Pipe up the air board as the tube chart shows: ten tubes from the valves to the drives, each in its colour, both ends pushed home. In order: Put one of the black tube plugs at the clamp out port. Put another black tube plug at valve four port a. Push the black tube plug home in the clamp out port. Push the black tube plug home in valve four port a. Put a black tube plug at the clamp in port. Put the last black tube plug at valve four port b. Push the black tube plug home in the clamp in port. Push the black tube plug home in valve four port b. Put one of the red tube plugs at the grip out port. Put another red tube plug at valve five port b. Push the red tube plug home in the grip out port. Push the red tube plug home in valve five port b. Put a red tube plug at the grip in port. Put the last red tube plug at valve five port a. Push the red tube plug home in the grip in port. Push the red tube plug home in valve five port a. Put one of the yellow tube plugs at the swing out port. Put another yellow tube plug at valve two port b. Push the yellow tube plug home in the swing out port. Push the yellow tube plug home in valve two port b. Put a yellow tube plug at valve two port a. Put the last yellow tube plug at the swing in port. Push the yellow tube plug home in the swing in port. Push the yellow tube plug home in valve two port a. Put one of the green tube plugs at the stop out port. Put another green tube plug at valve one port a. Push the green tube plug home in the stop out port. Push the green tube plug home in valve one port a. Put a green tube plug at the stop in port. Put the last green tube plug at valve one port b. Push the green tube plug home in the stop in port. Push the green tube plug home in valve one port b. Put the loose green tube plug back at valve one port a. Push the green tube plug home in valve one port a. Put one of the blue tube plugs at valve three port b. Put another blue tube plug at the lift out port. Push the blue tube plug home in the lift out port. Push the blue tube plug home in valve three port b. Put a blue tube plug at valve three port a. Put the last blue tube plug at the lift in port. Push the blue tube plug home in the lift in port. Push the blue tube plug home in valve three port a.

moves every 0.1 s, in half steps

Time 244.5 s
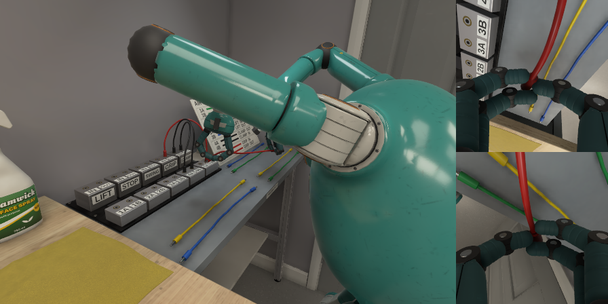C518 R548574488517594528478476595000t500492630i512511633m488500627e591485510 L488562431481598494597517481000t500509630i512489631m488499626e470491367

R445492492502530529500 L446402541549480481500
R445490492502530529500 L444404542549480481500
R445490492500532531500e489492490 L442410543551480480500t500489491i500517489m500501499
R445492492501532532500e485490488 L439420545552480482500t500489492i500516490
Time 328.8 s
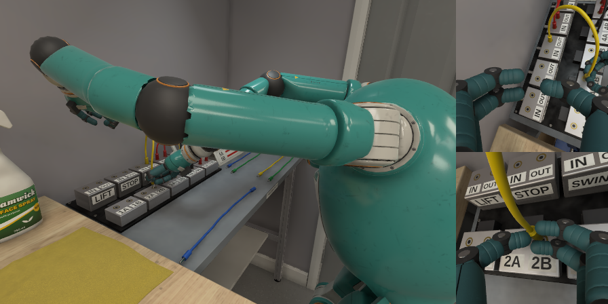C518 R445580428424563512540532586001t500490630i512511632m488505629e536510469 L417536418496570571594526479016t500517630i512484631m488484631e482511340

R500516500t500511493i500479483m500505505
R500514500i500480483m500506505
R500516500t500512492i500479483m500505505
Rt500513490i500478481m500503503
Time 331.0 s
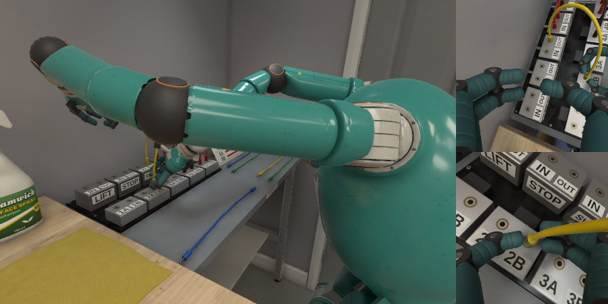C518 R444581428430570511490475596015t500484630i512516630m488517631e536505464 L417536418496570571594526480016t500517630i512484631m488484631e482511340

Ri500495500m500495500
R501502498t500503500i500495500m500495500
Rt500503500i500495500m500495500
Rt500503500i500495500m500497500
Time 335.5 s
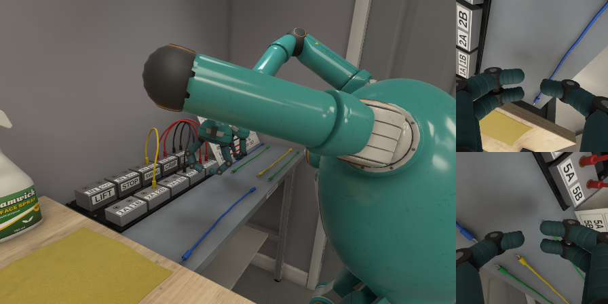C518 R509570466486596525454471584016t500483630i512516631m488516631e559475498 L489568409478595479597520490016t500517630i512484631m488484631e482501350

R599518570512494465500 L549548495477492501500
R596518569512494465500 L530532497485494500500
R586516562511494467500e520502525 L514516498492496500500
R572514549509494474500
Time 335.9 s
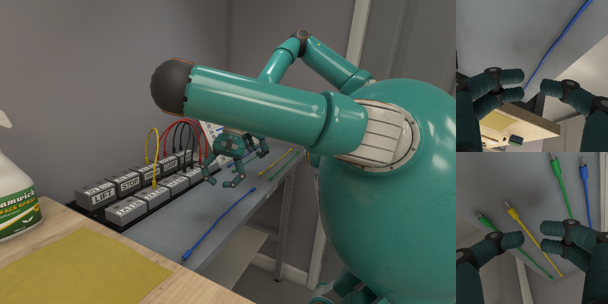C518 R530574480507594533443477579016t500483630i512516631m488516631e565475506 L497575408478592466598520492016t500517630i512484631m488484631e481505361

R550508535507496481500 L500500500
R534508523504498486500
R516504512504500493500
hold
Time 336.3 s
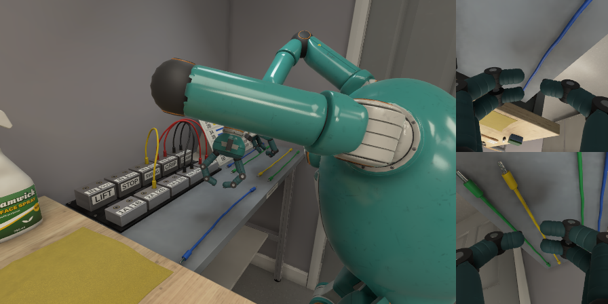C518 R538576486516592536439480577016t500483630i512516631m488516631e567476509 L497575408478592466598520492016t500517630i512484631m488484631e481505361

hold
hold
R500500500 B500500496
B500501486
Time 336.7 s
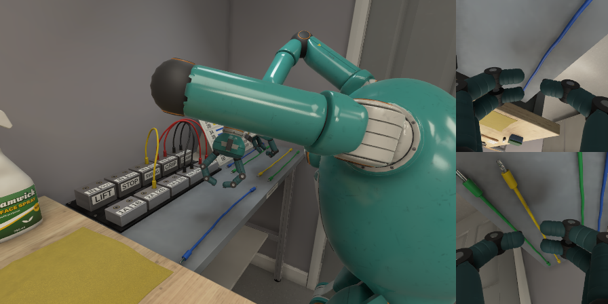C518 R539576486517592537440480577016t500483630i512516631m488516631e567476508 L497575409478592466598520492016t500517630i512484631m488484631e481505362

B500501471
B501501457
B501501445
B501501436
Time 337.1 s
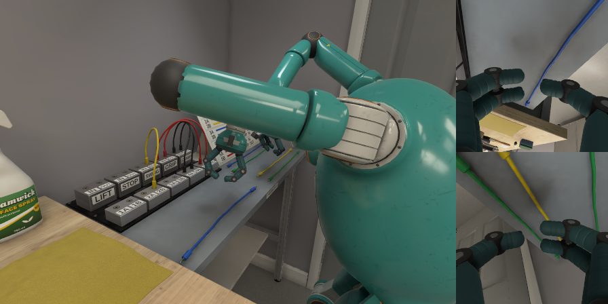C518 R549575493521592534449480584016t500483630i512516631m488516631e580476511 L498575421475592469596520481016t500517630i512484631m488484631e476505376

B501502429
B501502427
B501502429
B502501433
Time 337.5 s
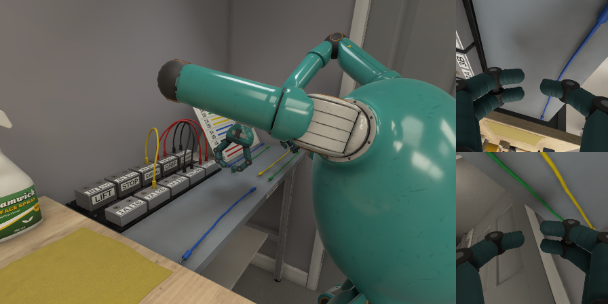C518 R568575501527592529468480593016t500483630i512516631m488516631e603476513 L503575442469592475590520460016t500517630i512484631m488484631e473505403

B501501441
B501501451
B501501465
B500501479
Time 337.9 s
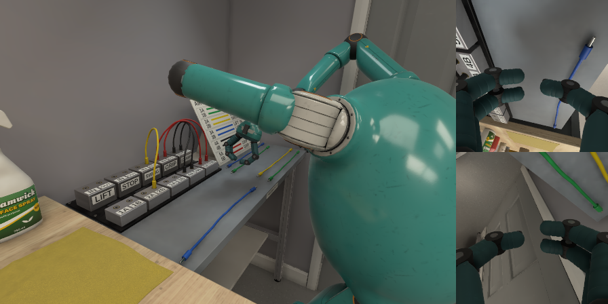C518 R582576505531592525482480596016t500483630i512516631m488516631e619476512 L510575456465592480583520448016t500517630i512484631m488484631e474505422

hold
hold
hold
hold
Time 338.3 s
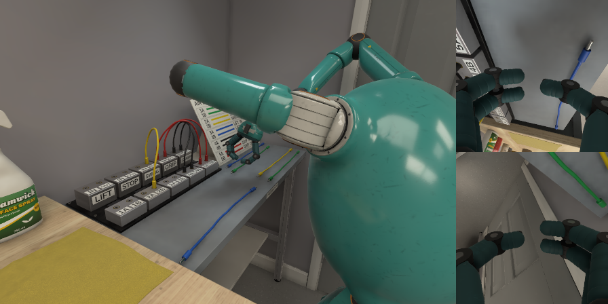C518 R584575505532592524484480597016t500483630i512516631m488516631e620476511 L511575457465592481582520446016t500517630i512484631m488484631e474505423

R499502516500496500500 L509502508499494501500
R496502533501492499500 L519506518499488501500
R495506559503484497500 L533510532497480503500e536494549
R491508584504478496500 L544514543494472506500e555490567
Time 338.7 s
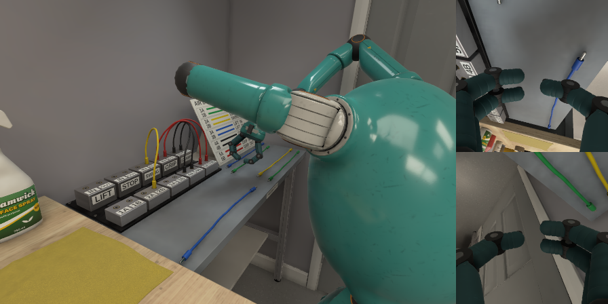C518 R584576512531591527477479595016t500483629i512516631m488516631e622477513 L514576461466591476586520453016t500517630i512484631m488484631e478505430

R489510606504472496500 L559518557493464507500e570504580
R486510620507468496500 L566524564493460507500
R485510625507466496500 L560528559494462506500
R486514623506466494500 L549534547496468504500
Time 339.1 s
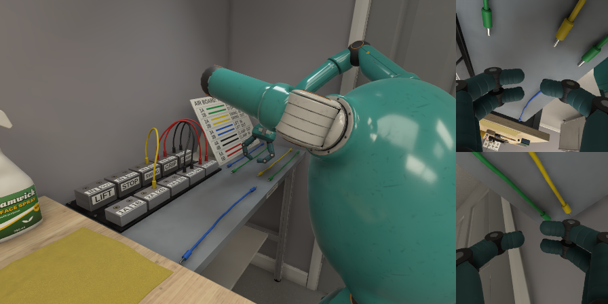C518 R581578537527589537456477587016t500483629i512516631m488516631e625482516 L527581473469587462595523477016t500517630i512484631m488484631e493509446

R485516613507468496500 L533532532497478503500
R487520596506474497500e507544521 L520528520499488501500
R490524571504480499500 L509520508
R495528545504486499500 L503516503
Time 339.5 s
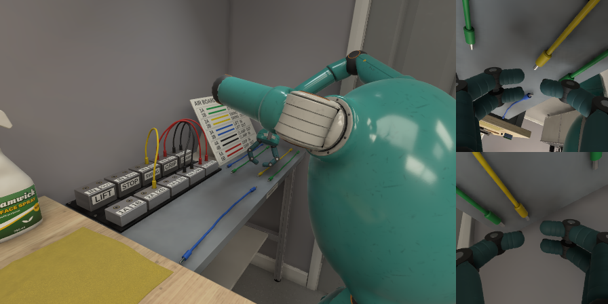C518 R579583558522587544440477577016t500483629i512516631m488516631e626491520 L532587478472586457596525488016t500517630i512484631m488484631e500514451

R495522523
R497520506
hold
R501504499
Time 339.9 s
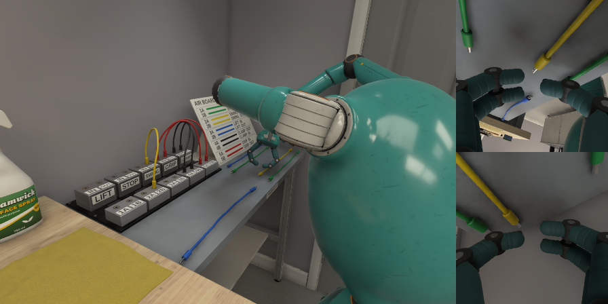C518 R578587561521586546438475574016t500483629i512516631m488516631e625494521 L532588478472586458596525488016t500517630i512484631m488484631e500515451

hold
hold
R504500496500502500500
R510500493500504500500
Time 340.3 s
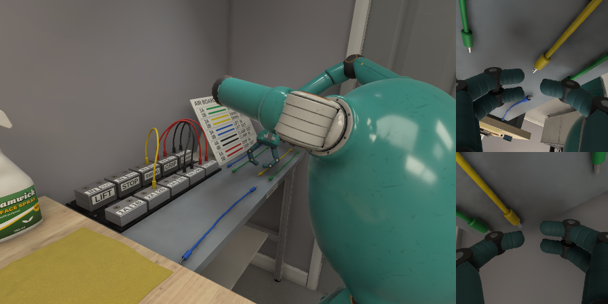C518 R578587561521586546438475575016t500483629i512516631m488516631e625493521 L532588478472586458596525488016t500517630i512484631m488484631e500515451

R513500490500506500500
R514500488500506500500
R511500489500506500500
R510500490500506500500
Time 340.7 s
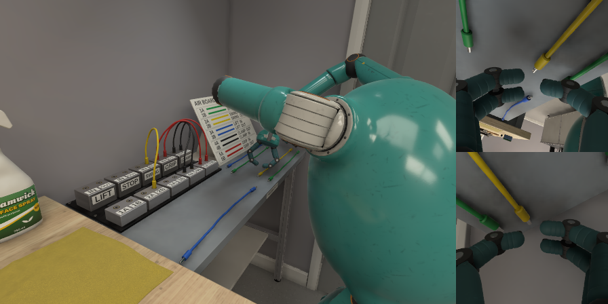C518 R581587559523586545441475577016t500483629i512516631m488516631e626493521 L532588478472586458596525488016t500517630i512484631m488484631e500515451

R507502493
hold
R501500501
hold
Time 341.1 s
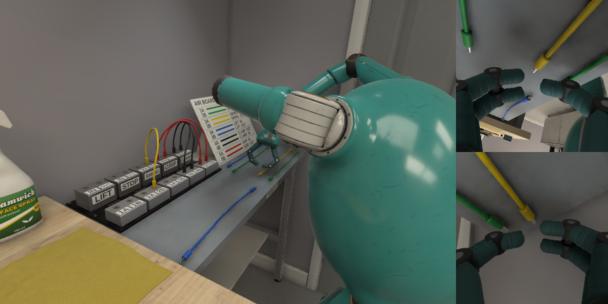C518 R582587558524586545443475578016t500483629i512516631m488516631e627493521 L532588478472586458596525488016t500517630i512484631m488484631e500515451

R500502500 L500502500
R499510499 L503510500
R499520499 L506518500
R500530500 L507526498
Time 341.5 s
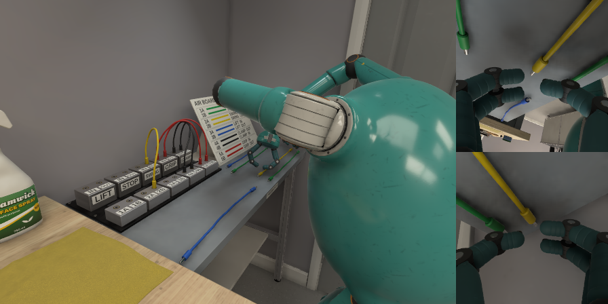C518 R582589558524586545443475578016t500483629i512516631m488516631e626494522 L533590478472586458596525488016t500517630i512484631m488484631e500516452

R499532501 L507530498500502500500
R496524501 L503526500
R492514503 L497516503
R485512507t500498501 L490508504
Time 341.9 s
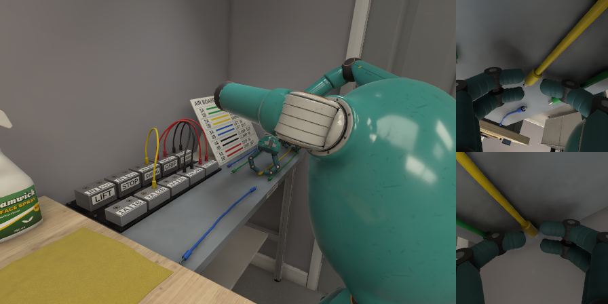C518 R581594558524586545443475578014t500485628i512516631m488516631e624497522 L534595478472586458596525487016t500517630i512484631m488484631e501519452

R479508510 L487504507
R480508509t500496503 L490502507
R490508507t500496503 L496502504
R497502503t500499501 L500502500
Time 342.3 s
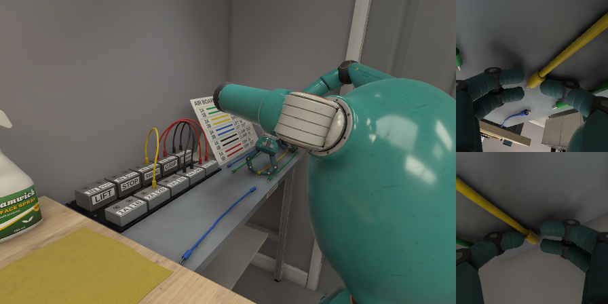C518 R577595560524586544443476578017t500482630i512516631m488516631e621499522 L532596479472586458596524487016t500517630i512484631m488484631e501520452

R503502497 L503502497
Rt500501500
R503502500 L501502499
hold
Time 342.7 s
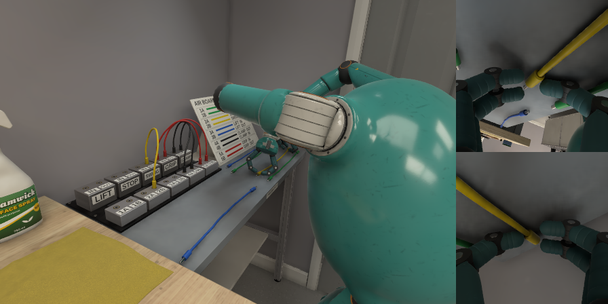C518 R578595560524586545443475578016t500483630i512516631m488516631e621499522 L532596479472586458596524487016t500517629i512484631m488484631e501520452

L500502500
R500500500
R500496500 L500496500
R500490500t500500499 L500490500
R500480500 L500480500
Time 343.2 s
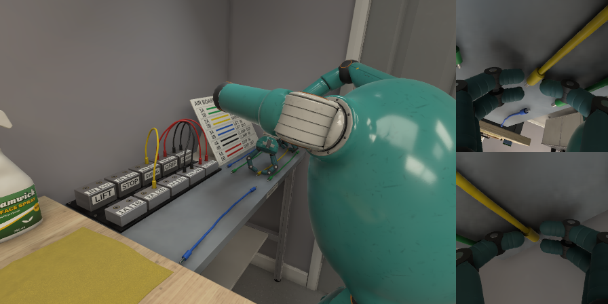C518 R578595560524586545443475578016t500483630i512516631m488516631e622499522 L532595479472586458596524487016t500517630i512484631m488484631e500519452

R500474500 L500474500
R499470501 L500472500
R499472501t500500501 L500474500
R500480500 L500480500
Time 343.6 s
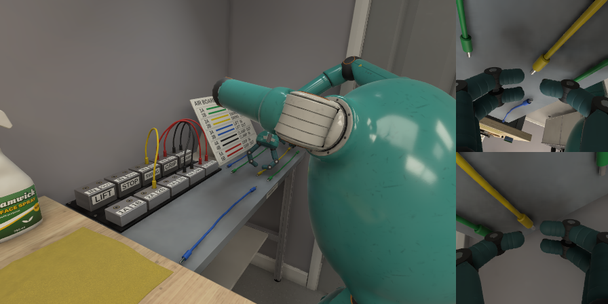C518 R578588560524586545443475578016t500483629i512516631m488516631e623495522 L532589479472586458596525487016t500517630i512484631m488484631e500516452

R500486500 L500486500
R500492500 L500492500
hold
hold
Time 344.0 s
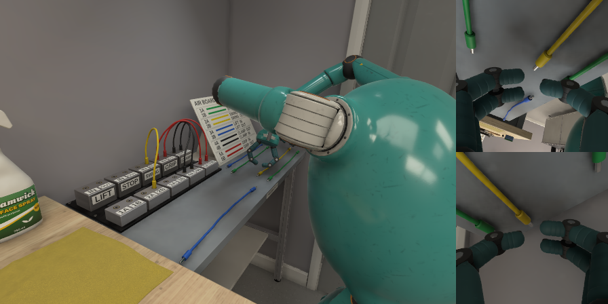C518 R578587560524586545443475578016t500483630i512516631m488516631e624494521 L532587479472586458596525487016t500517630i512484631m488484631e500515451

hold
hold
hold
hold
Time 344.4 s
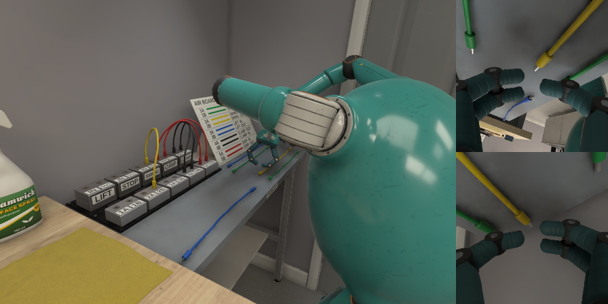C518 R578587560524586545443475578016t500483630i512516631m488516631e624494521 L532588479472586458596525487016t500517630i512484631m488484631e500515451

hold
hold
hold
L503506500
L506514503500502500500
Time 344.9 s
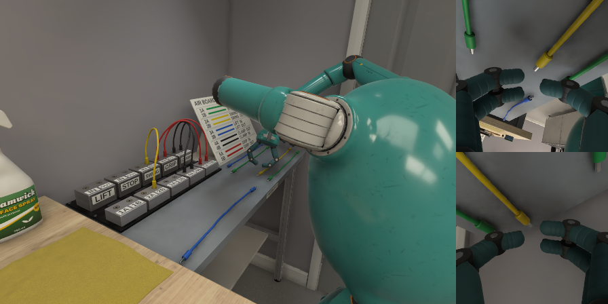C518 R578587560524586545443475578016t500483630i512516631m488516631e624494521 L532588479472586458596525487016t500517630i512484631m488484631e500515451

L509526503
L510530504500502500500
L507528501
L504524501500502500500
